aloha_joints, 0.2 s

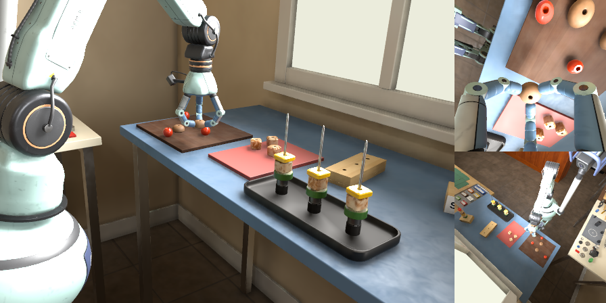R joints -28 13 108 -6 50 22, 381 205 67, 0 0 -100, 99 17 0, 30, tips 0 -23 132, 20 11 132, -20 12 132. Torso joints 190. Base. Camera -32 -816 405, 41 84 -35, 90 -43 3
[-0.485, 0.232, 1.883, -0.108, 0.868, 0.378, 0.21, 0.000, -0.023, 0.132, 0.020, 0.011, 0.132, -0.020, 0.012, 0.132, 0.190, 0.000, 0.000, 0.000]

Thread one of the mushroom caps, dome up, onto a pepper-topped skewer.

[-0.391, 0.162, 1.885, -0.094, 0.933, 0.263, 0.11, 0.000, -0.018, 0.129, 0.012, 0.007, 0.127, -0.013, 0.007, 0.128, 0.190, 0.000, 0.000, 0.000]
